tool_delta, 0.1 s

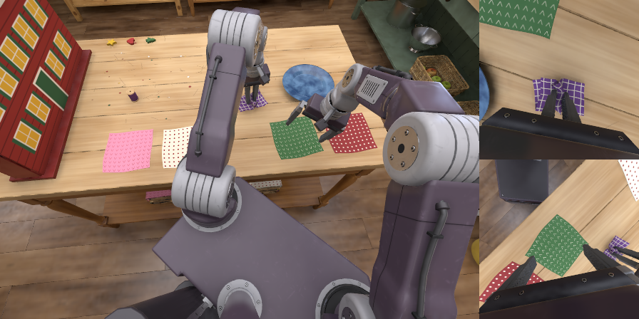R 215 606 405, -17 97 20, -89 -24 40, 110. L 44 682 596, 1 100 1, -98 1 -21, 15. Camera 698, 0 90 44, 100 0 0

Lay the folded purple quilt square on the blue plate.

R501500500 L500499497500500500493
